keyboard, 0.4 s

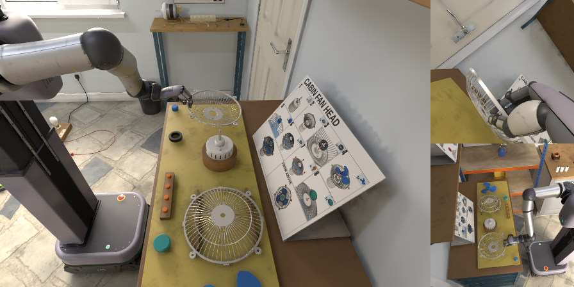R -95 524 767, 62 79 3, 78 -62 4, 0, tips 15 34 104, 20 45 105, 4 41 105, -10 44 102. Base. Camera 630, 1 69 72, 100 -1 0

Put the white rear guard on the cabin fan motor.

> d3 r65 s44 l1 thumb 0 4 -4 index 0 -2 -2 ring 0 -1 -1
